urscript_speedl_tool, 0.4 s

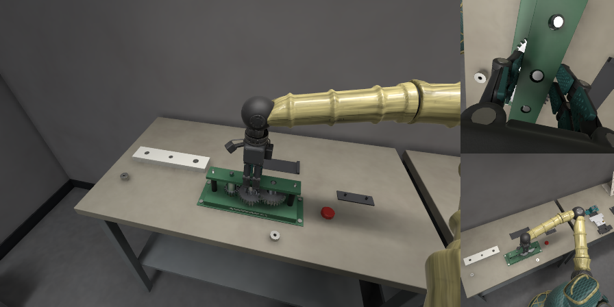R 71 518 498, 0 100 1, 23 -1 97, 50. Base. Head -14 40. Camera 646, 0 65 76, 100 0 0

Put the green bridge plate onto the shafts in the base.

speedl(in_tool([0.000, 0.005, 0.015, 0.00, 0.00, 0.00]), a=5)
rq_move(165)
set_base([0.000, 0.000, 0.000])
set_head([0.00, 0.00])
